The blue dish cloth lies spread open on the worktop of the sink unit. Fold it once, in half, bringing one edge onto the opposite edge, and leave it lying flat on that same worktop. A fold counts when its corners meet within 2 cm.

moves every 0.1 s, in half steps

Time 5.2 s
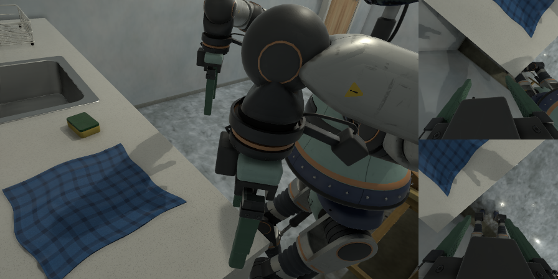C536 R507586408500600500514500599080e535541472 L515574304499600499513501599080e583529286

R500500500500500500472
R490500498499496504500
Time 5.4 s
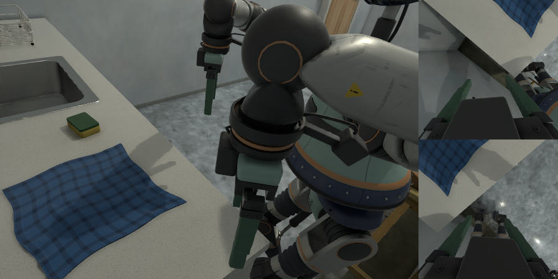C536 R507586408499600500513500599071e535541472 L515574304499600499513501599080e583529286

R475500492498490510500
R460502486494482515500
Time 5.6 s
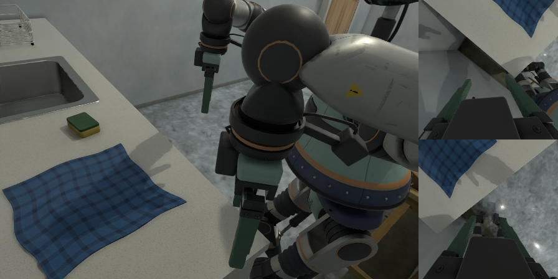C536 R505586407496600499510501599058e535542472 L515574304499600499513501599080e583529286

R451502483493478521500
R445504480492476523500
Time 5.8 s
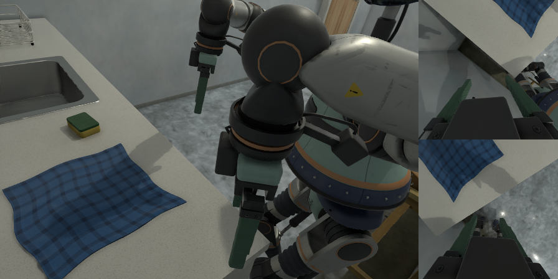C536 R499586405489599496502504600052e535542471 L515574304499600499513501599080e583529286

R443504479492476525500
R445506480494474525500
